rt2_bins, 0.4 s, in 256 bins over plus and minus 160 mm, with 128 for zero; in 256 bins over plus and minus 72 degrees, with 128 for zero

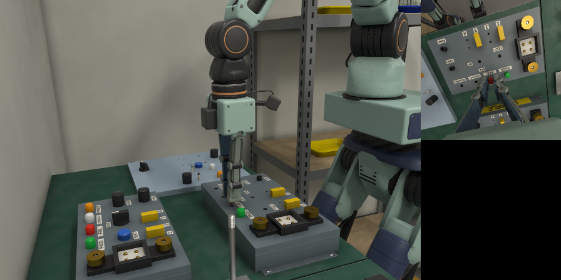R 475 122 66, 0 0 -100, 1 100 0, 14. Base. Camera 713 704 348, -31 -91 -28, -94 33 -3

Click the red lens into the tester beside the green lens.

0 128 128 123 128 128 128 254 128 128 128
